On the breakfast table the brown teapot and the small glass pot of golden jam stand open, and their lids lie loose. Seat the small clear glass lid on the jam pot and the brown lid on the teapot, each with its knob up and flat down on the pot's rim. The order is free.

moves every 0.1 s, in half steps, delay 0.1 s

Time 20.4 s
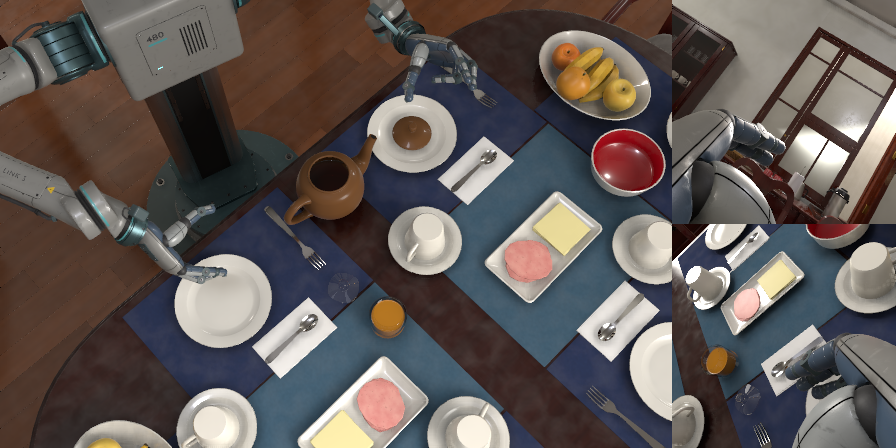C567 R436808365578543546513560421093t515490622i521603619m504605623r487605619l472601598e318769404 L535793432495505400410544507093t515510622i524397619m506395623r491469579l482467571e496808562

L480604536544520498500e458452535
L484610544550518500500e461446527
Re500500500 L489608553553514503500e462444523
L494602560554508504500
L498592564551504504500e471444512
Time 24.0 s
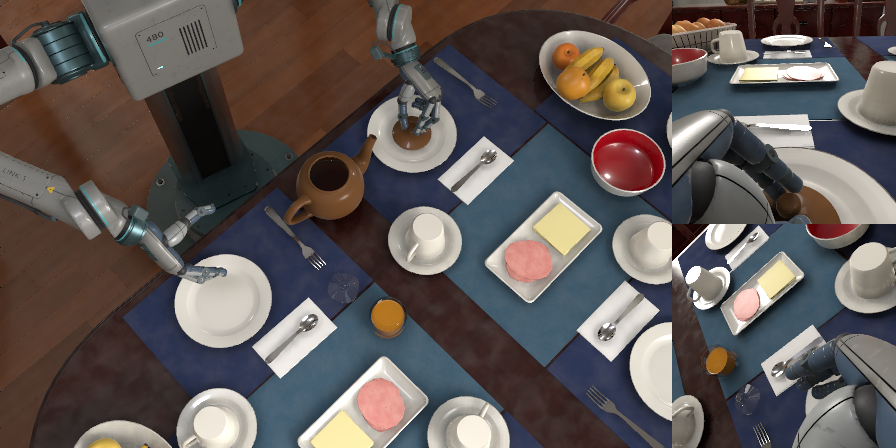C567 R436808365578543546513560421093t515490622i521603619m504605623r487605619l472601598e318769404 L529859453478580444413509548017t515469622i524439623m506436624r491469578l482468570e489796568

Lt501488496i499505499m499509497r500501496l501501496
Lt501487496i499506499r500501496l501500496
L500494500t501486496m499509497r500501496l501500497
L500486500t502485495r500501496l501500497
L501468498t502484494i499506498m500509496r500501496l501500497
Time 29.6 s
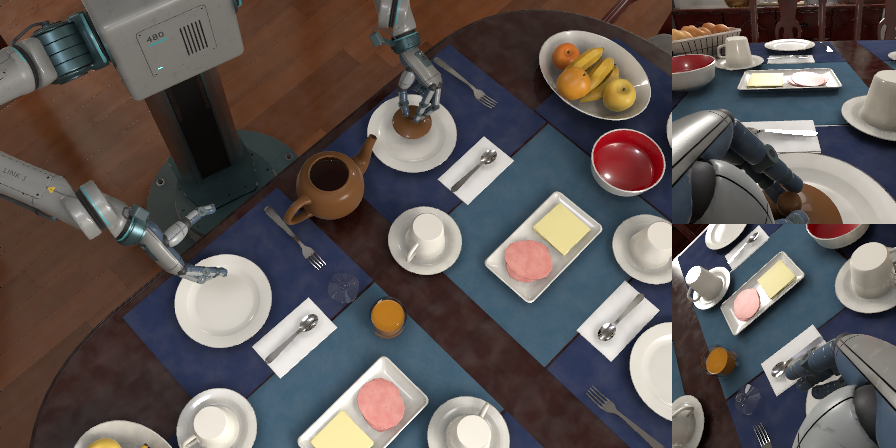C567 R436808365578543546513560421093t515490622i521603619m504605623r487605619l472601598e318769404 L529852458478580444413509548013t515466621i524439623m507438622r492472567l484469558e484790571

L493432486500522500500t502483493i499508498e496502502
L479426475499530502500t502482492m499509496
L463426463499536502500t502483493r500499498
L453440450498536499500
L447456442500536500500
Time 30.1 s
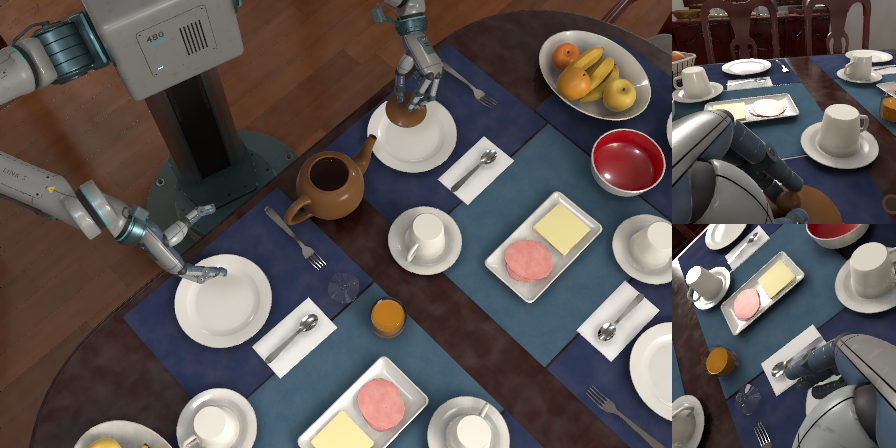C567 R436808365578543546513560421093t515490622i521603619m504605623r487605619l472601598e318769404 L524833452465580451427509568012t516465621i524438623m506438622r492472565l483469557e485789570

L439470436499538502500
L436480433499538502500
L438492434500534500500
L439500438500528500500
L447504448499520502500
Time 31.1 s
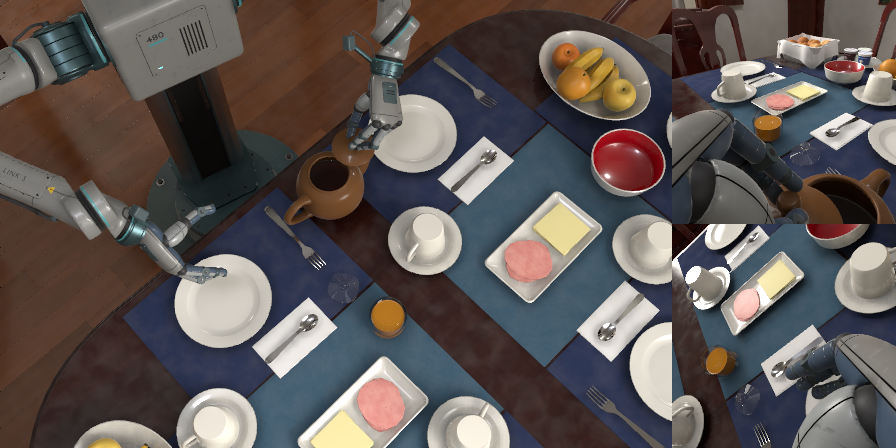C567 R436808365578543546513560421093t515490622i521603619m504605623r487605619l472601598e318769404 L498826426447580472465509593012t516465621i524438623m506438622r492471565l483469557e509794549

L485502487498500499500
L466506472
L456508465498500499500
L456508465496500499500
L462516471
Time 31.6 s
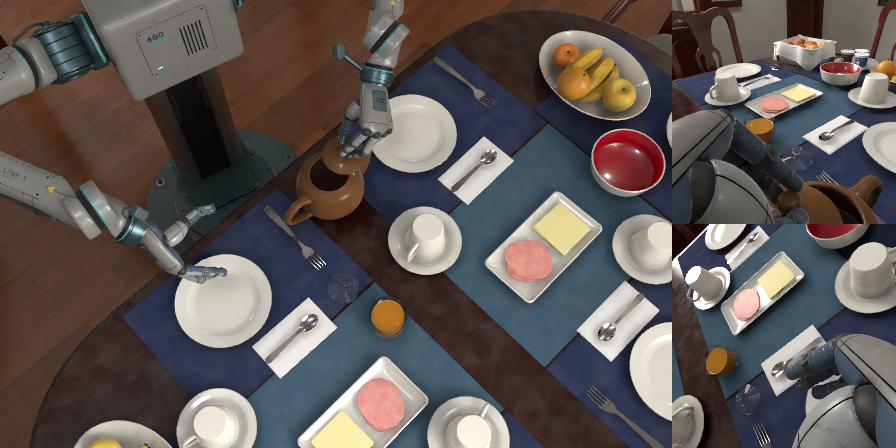C567 R436808365578543546513560421093t515490622i521603619m504605623r487605619l472601598e318769404 L492827421447580471465510593012t516465621i524438623m506438622r492471565l483469557e512794545

L472524477
L485526487t501484494i498510498m500510496r499500498
L494524495
L499518502
L502510501
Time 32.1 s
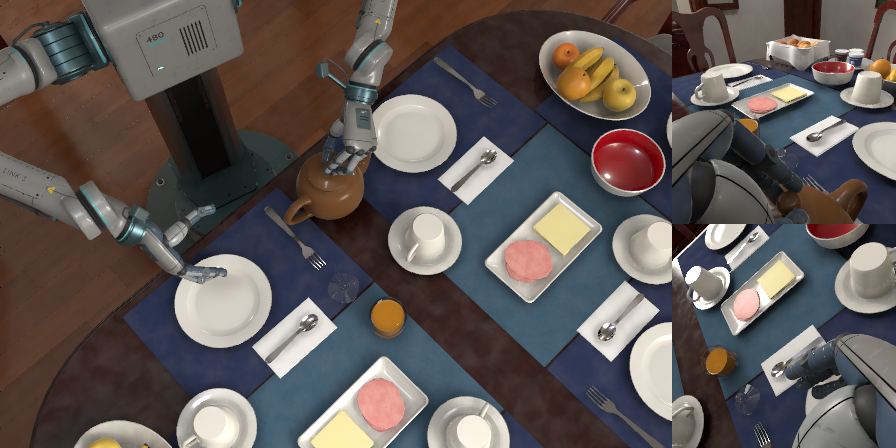C567 R436808365578543546513560421093t515490622i521603619m504605623r487605619l472601598e318769404 L486833416448580470465512593012t516466621i523439623m506439622r492471564l483469557e516795539

L502506501
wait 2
Lt501482493i499508498m500509496r500500498
Ri501500500r500493502l500499501
Ri502500500m501500500r500469502l501484506
Rm502500500r502439484l505455503
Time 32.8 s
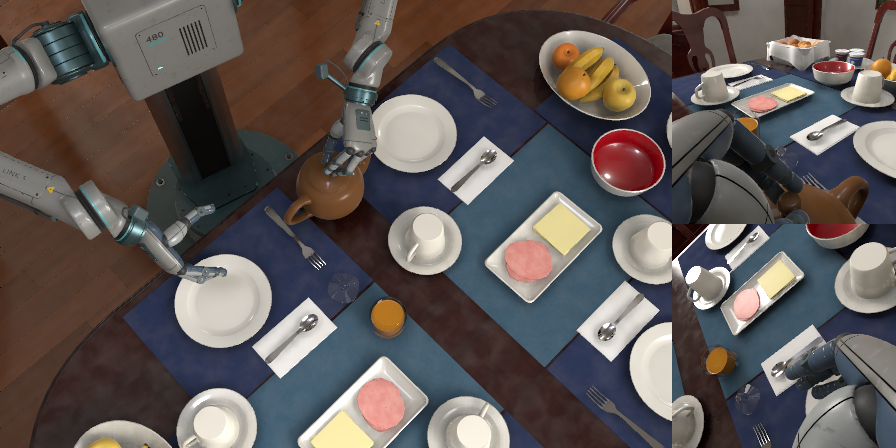C567 R436808365578543546513560421093t515490622i521603619m504605623r487604620l472601599e318769404 L486834416448580470465512593012t516466621i524439623m506439622r492471564l483469557e515795539

Ri502500500r503436461l508439485
Rr501457457l508450470
Rr501486474l505473472
Rr502497490l503491483
Rr501499497l502497492
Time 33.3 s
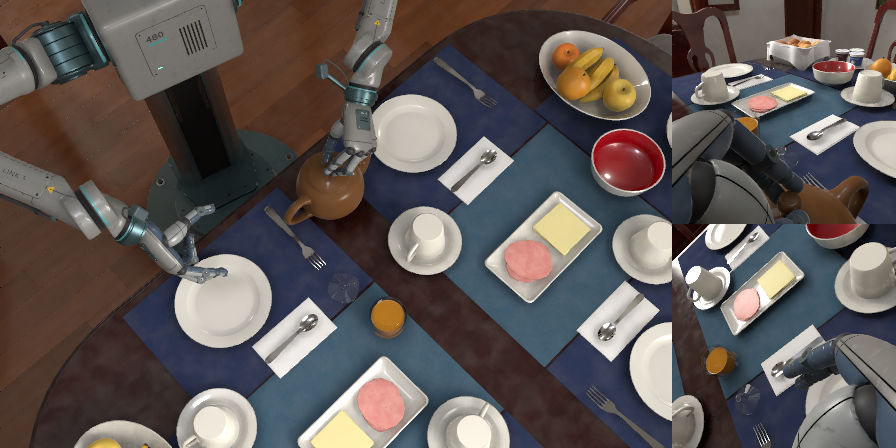C567 R436808365578543546513560421093t515490622i524603619m506605623r490532582l479536580e318769404 L486834416448580470464512593012t516466621i524439623m506439622r492471564l483469557e515795539

R514510499494500500500t500512500i500490503m500488500r500498497l502499495 Lt500491497i499504499m500504498r500500499
R535528496486498501500 L500504500t500499500i500499500m499500500r500500501l500500501
R556544492476496503500t500511500m500489500 L500502500t500502500i500498500m500498500r499500500l499500500
R566552490471494504500t500511500i500489502m500489500r500500499 L500500500t500504500i500496500m500496500r500500499l501500500
R569552490466494506500t500511500i500488501m500488500 L503492503t500511500i500488500m501490500r500500503l500500502
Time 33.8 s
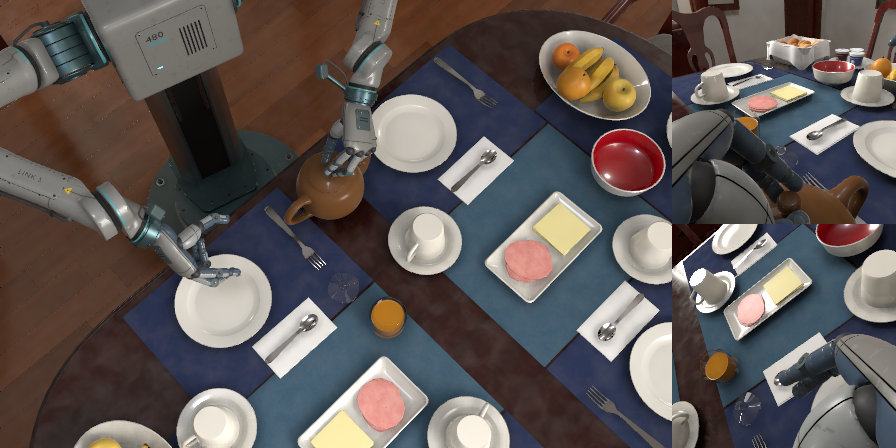C567 R443814364576549543514552416078t515501622i524594622m506594623r491531579l481533571e324767401 L486834416448580470464512593015t516467621i524437623m506437622r492471565l483469557e516795539

R566550490465496504500t500510500i500489501m500489500l501500500 L506476502t500521500i500480500m500478500r500500505l500500508
R560546491466496503500t500507500i500496500m500495500 L512460507t500517500i499485499m500484500r499498509l500500506
R555542494468494504500t500504500i500497500m500497500 L522452514i500490499l500499509
R554542495469494505500i499497500m500495499r500500498l501500499e570498486 L530448517t499503500i500497499m500499500r500499505l500499505
R559546495468494504500t500499500i500498500m500499500r500500499l501500500e550542466 L542444522r500499503l500499504
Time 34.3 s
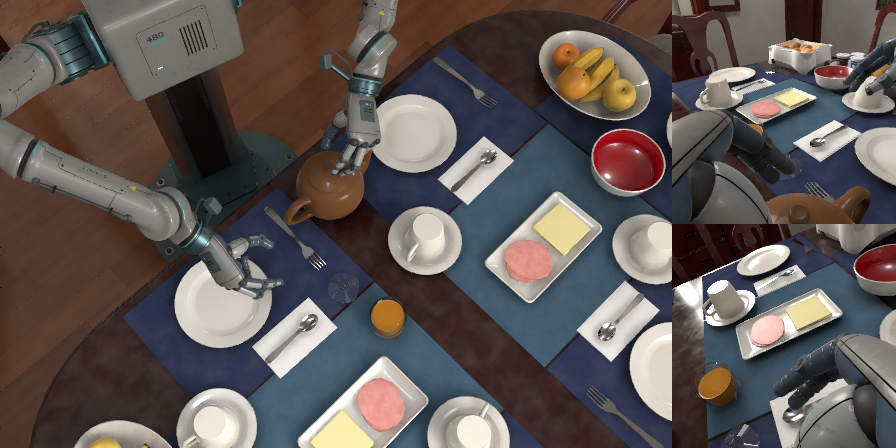C567 R460828362571563531519525405053t515514622i524582623m506581623r491531578l481532571e347756398 L489827418448580470464512593054t516487621i524419623m506417622r491470573l482469564e514795541

R562552492466494503500t500500499m500498500 L549446526r500499503l500499502
R560558493466494503500t501515497i500493500m500493499r500499497l501499498 L546454526l500499502
R556560495469496503500t500501500i500501500m501500500r500500501l501500500 L539466522l500499502
R544558498476498501500t500508499i499497500m500497499r500499498l501500499 L524482512r500500501l500500503
R528550500484498500500t499493501i500503500m500505501r500500501l500501502
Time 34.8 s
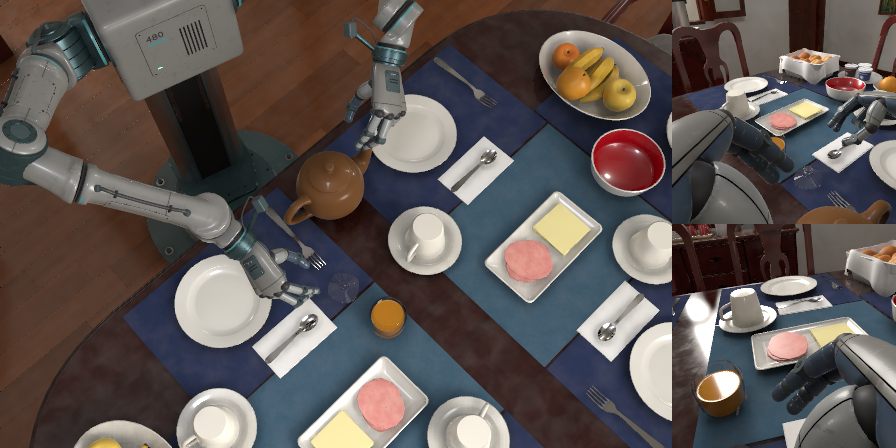C567 R476843361567572515525496403039t516522621i524577623m506575622r491531577l482532569e361770389 L500813424448580470465512593055t515487622i524417623m506418622r491469577l482468568e511794547

R511530499i500502500
L497500500
R500498500498502499500
hold
hold
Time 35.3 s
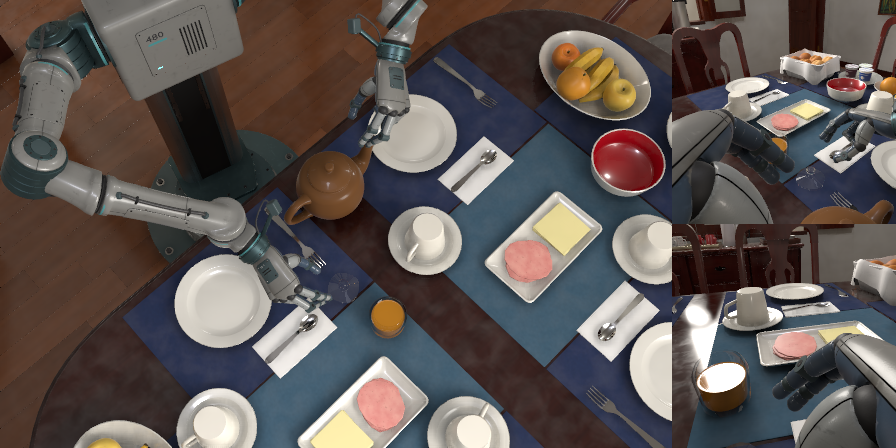C567 R480850361568573510526490404049t515516622i524580623m506580623r491531578l481532570e366777387 L501813425447580470465512593055t515487622i524417623m506418622r491469578l482468570e511794547

hold
R501504498t500501500i500502500m500498500
R512516505t500505500i500499500m500494500
R525528511
R532536511i500493500
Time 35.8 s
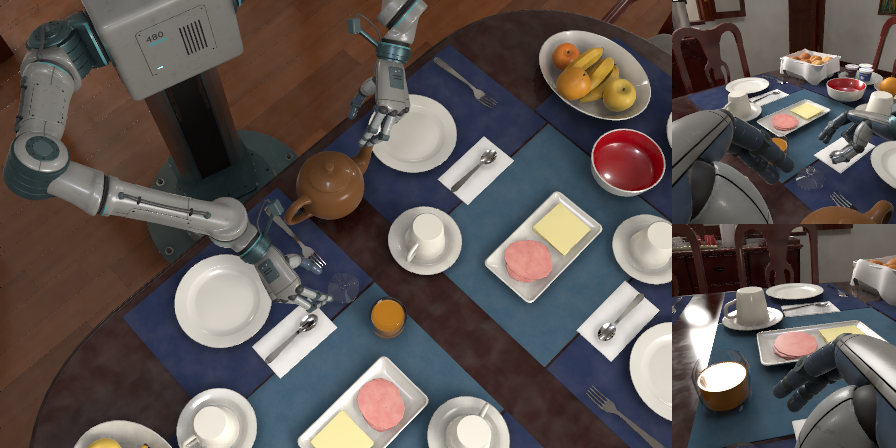C567 R481852361568573510526489404048t515517622i524581623m506578623r491531578l481532570e367778387 L501813425447580470465512593055t515487622i524417623m506418622r491469578l482468570e511794547

R534538513i500499500
R529534512i500499500
R524528509t500499500i500497500
R519522505t500501500
R516518506i500497500
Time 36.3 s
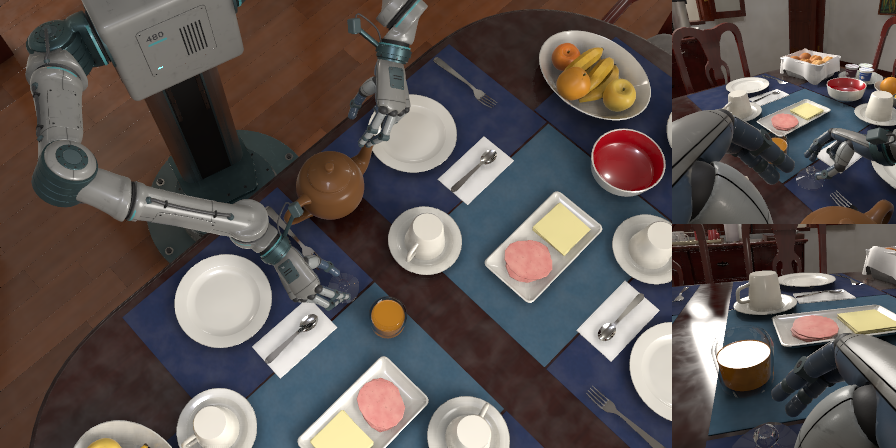C567 R489861365568573510526490404040t515520622i524577623m506574623r491531578l481532570e376785387 L501813425447580470465512593055t515487622i524417623m506418622r491469578l482468570e511794547

R507510504
hold
hold
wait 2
Rt500511500i500486499m500487500
R500498500
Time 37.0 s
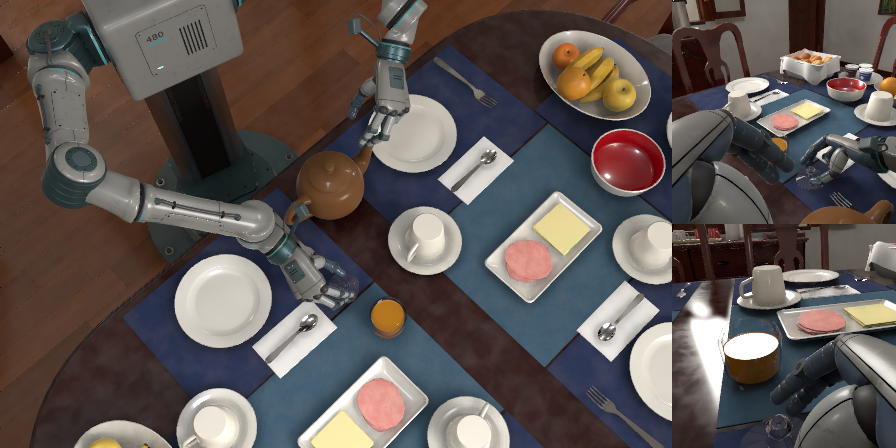C567 R491863365568573510525490404038t515521622i524574623m506574623r491531578l481532570e378787388 L501813425447580470465512593055t515487622i524417623m506418622r491469578l482468570e511794547

R500496500t500511500i500492499m500488499
Rt500504500i500496499
Rt500503500i500498500
Rt500502499i500501500m500498499l501500500
Rt501509497i499499500m500495498r500500497l501499498
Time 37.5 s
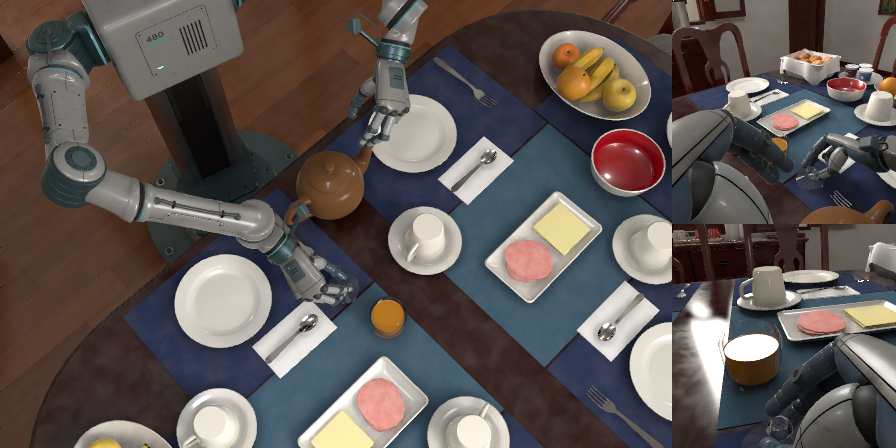C567 R491863365568573510525490404014t515532622i524561622m506561623r491531578l481532570e378787388 L501813425447580470465512593055t515487622i524417623m506418622r491469578l482468570e511794547

Rt502515494i499495499m500492497r500499496l502499496
Rt502516494i499493498m500491496r500499496
R500498500t501516494i499493498m499489496r500499496l502500496
Rt501513496i499495499r500499496l502500496
Rt500510496i500497499m499491497r500499496
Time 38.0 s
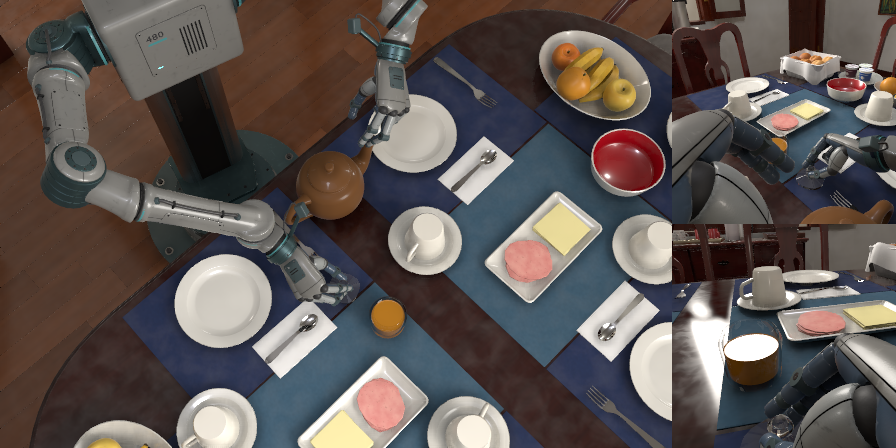C567 R491863365568573510525490404010t516535621i523559622m506560623r492530574l483531566e378787388 L501813425447580470465512593055t515487622i524417623m506418622r491469578l482468570e511794547

Rt500511496m500492497r500499496l501499496
Rt500511496i500497499m500493497r500499496l500499496
Rt500509497i499499500m500494498r500499496
R500498500t500507498i499500500m500495498r500499496l500500497
R500492500t499506498m500496498r500500496
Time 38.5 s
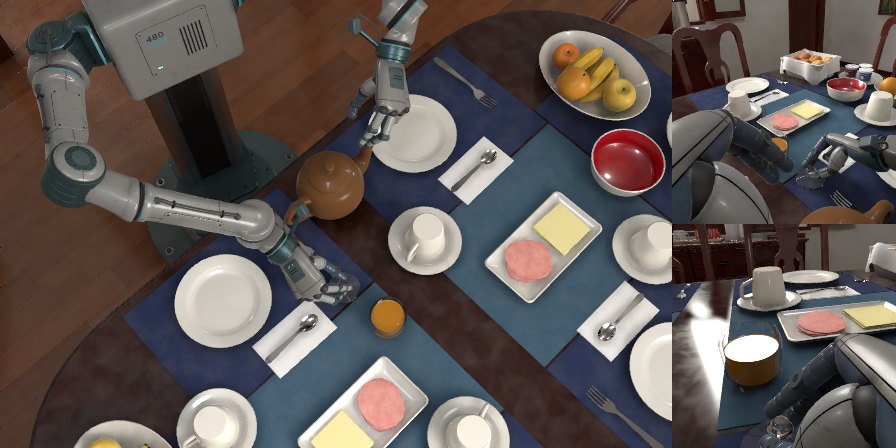C567 R491863365568573510525490404011t516534621i524559622m506559623r492529569l483530560e378787388 L501813425447580470465512593055t515487622i524417623m506418622r491469578l482468570e511794547

R500482500m500495498l501501500
R500464500i500499500
R500444500500504500500r500501498e493462505
R501424498500510500500t500507498m500494498e497448510
R502414494500516500500e501440517
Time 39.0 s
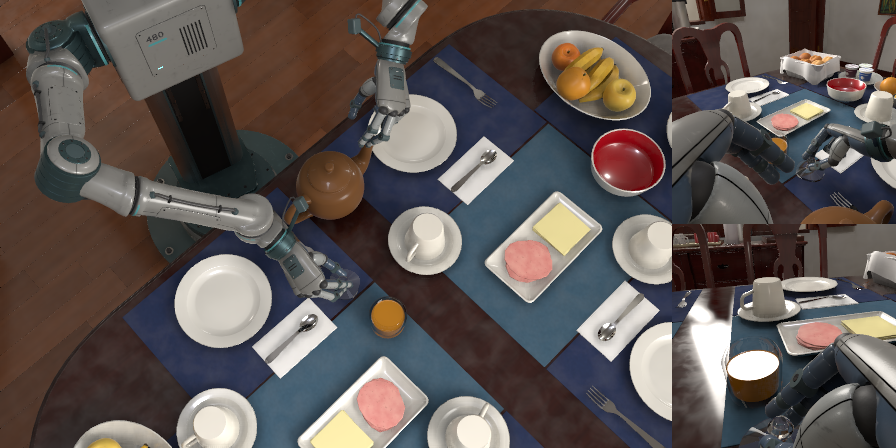C567 R491855365568573509524489404012t515534622i523560622m506560623r492529567l484531558e377781388 L501813425447580470465512593055t515487622i524417623m506418622r491469578l482468570e511794547

R509422476500518500500r500500497
R515444460500516500500t500508498l500499500
R518472450500512500500
R516500453500508500500t499507498
R509506471l501500501
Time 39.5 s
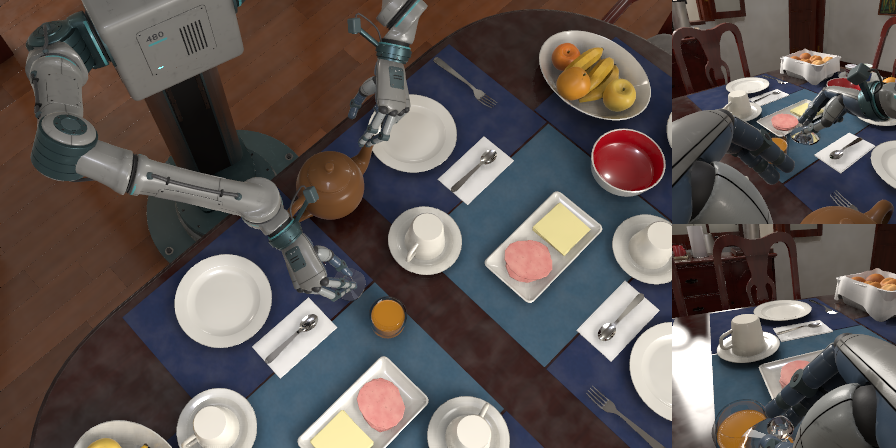C567 R494838357568573499510489401011t515534622i523560622m506560623r492529565l483531557e380771392 L501813425447580470465512593055t515487622i524417623m506418622r491469578l482468570e511794547

R502502491
hold
hold
R522502492499500502500
R547504485499500504500t499506498r499501499l500501502
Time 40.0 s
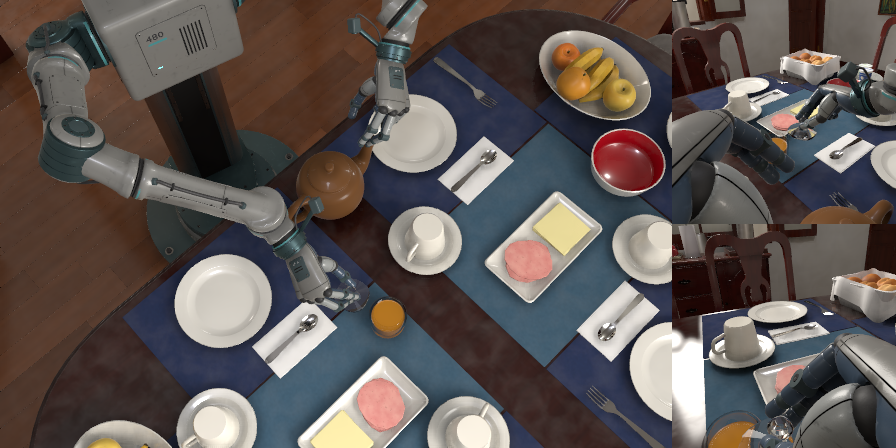C567 R495839353569573498509489401012t515534622i523560622m506560623r492529565l483530557e382773392 L501813425447580470465512593055t515487622i524417623m506418622r491469578l482468570e511794547

R561506483499500504500
R565506482499500504500
R557514485r500500499
R542522491499500502500
R524526494
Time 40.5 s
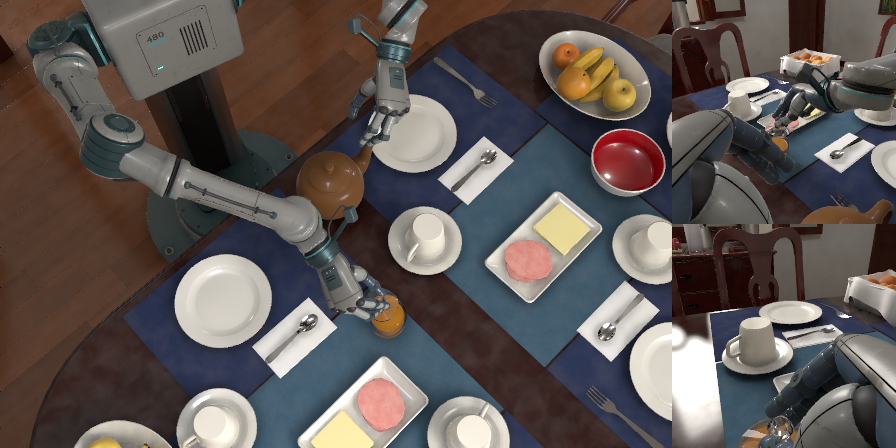C567 R510842349565576498509489401012t515533622i523560622m506560623r492530565l483531558e397780398 L501813425447580470465512593055t515487622i524417623m506418622r491469578l482468570e511794547

R510526495
R503518497
R500512500
L500500500
hold
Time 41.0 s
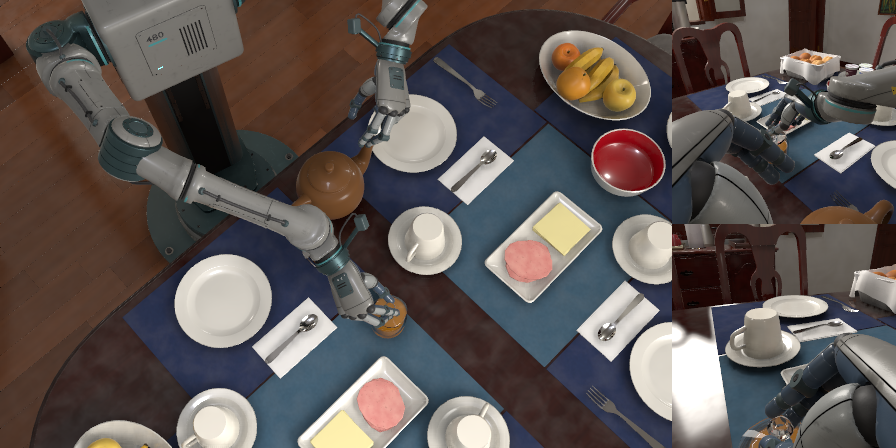C567 R513848348565576498509489401012t515533622i523560622m506560623r492529566l483531558e402786399 L501813425447580470465512593055t515487622i524417623m506418622r491469578l482468570e511794547

hold
R500500500
R500504500
R500506500
R500508500
R500500500
